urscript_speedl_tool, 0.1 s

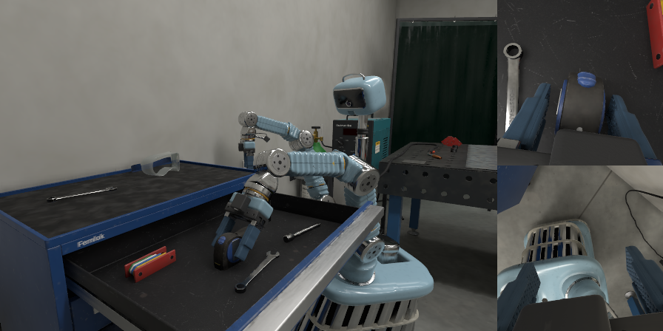R -4 276 1381, 0 100 0, -15 0 99, 94. L -48 303 607, -45 74 -49, -74 -1 67, 62. Camera 1190, 0 19 98, 100 2 0

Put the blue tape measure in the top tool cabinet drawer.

speedl(in_tool([0.000, 0.000, 0.000, 0.00, 0.00, 0.00]), a=5) # right
rq_move(0) # right
speedl(in_tool([-0.004, 0.000, -0.065, 0.00, 0.00, 0.00]), a=5) # left
rq_move(86) # left
